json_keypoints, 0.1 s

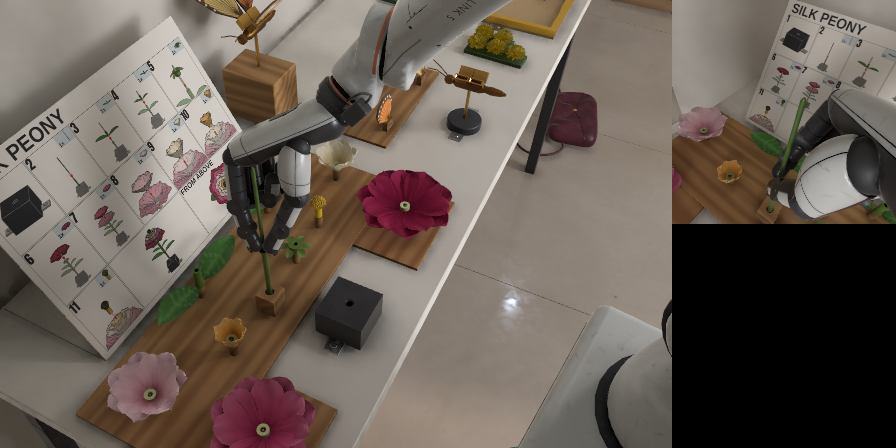R 576 42 887, -16 39 -91, 92 38 0, 0, tips 22 56 176, 24 77 178, 9 63 91, -14 59 81, -31 59 74. Camera 161 460 1540, 40 -55 -73, -81 -58 0
{"arm": {"points": [595.3, -4.8, 996.0, 566.7, 38.2, 887.3, 585.2, 45.8, 887.3], "thumb": [21.5, 55.8, 176.4], "index": [23.6, 77.3, 178.0], "middle": [9.2, 62.6, 91.3], "ring": [-14.4, 58.5, 81.0], "little": [-30.8, 58.5, 73.5]}}

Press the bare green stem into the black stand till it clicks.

{"arm": {"points": [591.2, -8.5, 1020.2, 562.2, 34.3, 911.4, 580.9, 42.1, 911.4], "thumb": [22.4, 61.3, 174.9], "index": [24.3, 72.4, 176.4], "middle": [9.2, 62.8, 90.8], "ring": [-14.2, 60.1, 80.1], "little": [-30.5, 59.0, 72.9]}}
